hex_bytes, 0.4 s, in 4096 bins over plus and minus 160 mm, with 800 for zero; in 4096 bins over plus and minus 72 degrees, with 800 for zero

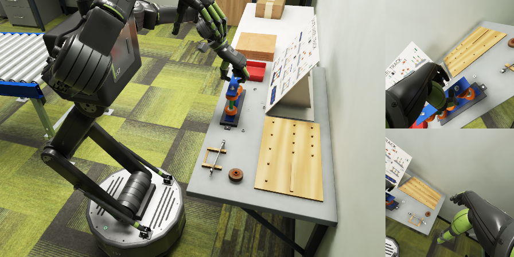R 4 318 706, 0 100 0, 96 0 -27, 96, tips 15 -12 123, 21 106 124, 4 106 125, -13 107 122, -28 104 102. L 133 628 954, 2 100 -2, -93 3 37, 13, tips 18 -27 106, 17 -67 108, 7 -43 74, -9 -40 66, -22 -39 59. Base. Camera 1599, -2 67 75, 100 3 0

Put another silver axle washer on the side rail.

8147FB7FC8008008000008008008008008008008008008008008008008008008006AC7127B27C78A6B9DDC5800800800800800800800800800800800800800800800800800800
